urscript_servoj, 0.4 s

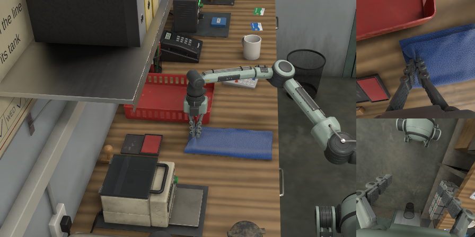R joints 148 4 -115 61 148 -105 52, 481 28 242, 0 0 -100, 0 100 0, 116. L joints 115 33 71 81 -110 -97 61, 189 724 24, 0 0 -100, 0 -100 0, 4. Torso joints 174. Camera -1293 550 1256, 78 13 -61, 14 -99 -3
servoj([2.5752, 0.0683, -1.9991, 1.0687, 2.5836, -1.8294, 0.9082]) # right
rq_move(0) # right
servoj([2.0050, 0.5700, 1.2460, 1.4142, -1.9223, -1.6997, 1.0711]) # left
rq_move(247) # left
set_torso([0.174])

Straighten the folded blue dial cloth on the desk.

servoj([2.0132, 0.5717, 1.2332, 1.4008, -1.9255, -1.7113, 1.0770]) # left
rq_move(193) # left
